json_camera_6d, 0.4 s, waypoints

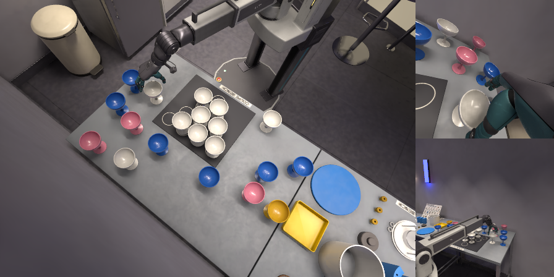R -260 -248 989, -5 35 94, -92 36 -18, 93, tips 14 -10 122, 24 104 119, 6 105 123, -9 32 78, -18 32 70. Base. Camera 981, 5 -34 -94
{"arm": {"position": [-0.260, -0.248, 0.989], "rotation": [0.394, 0.869, -0.300, -0.918, 0.356, -0.177], "gripper": 0.093, "thumb": [0.014, -0.010, 0.122], "index": [0.024, 0.104, 0.119], "middle": [0.006, 0.105, 0.123], "ring": [-0.009, 0.032, 0.078], "little": [-0.018, 0.032, 0.070]}, "base": [0.000, 0.000, 0.000]}

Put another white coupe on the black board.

{"arm": {"position": [-0.261, -0.240, 1.010], "rotation": [0.394, 0.869, -0.300, -0.918, 0.356, -0.177], "gripper": 0.092, "thumb": [0.015, -0.004, 0.124], "index": [0.024, 0.102, 0.120], "middle": [0.006, 0.102, 0.123], "ring": [-0.009, 0.031, 0.076], "little": [-0.017, 0.032, 0.069]}, "base": [0.000, 0.000, 0.000]}
